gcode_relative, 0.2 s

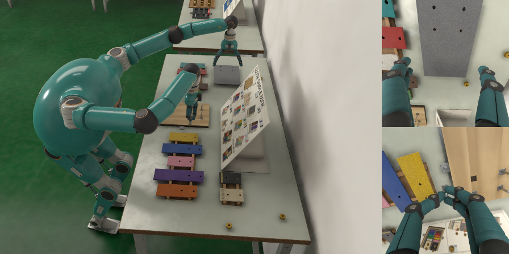R 526 -29 927, 0 0 -100, 7 100 0, 0, tips 0 -8 145, 12 7 146, -12 3 146. L 639 464 951, 0 0 -100, 99 12 0, 126, tips 0 76 146, 12 -74 147, -12 -74 147. Base. Camera 733 -1143 1813, -14 76 -64, 98 19 1

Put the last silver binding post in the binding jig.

T1 G91 G1 X-1.1 Y11.4 Z-2.0 A1.0 B0.2 C0.5 S0.0
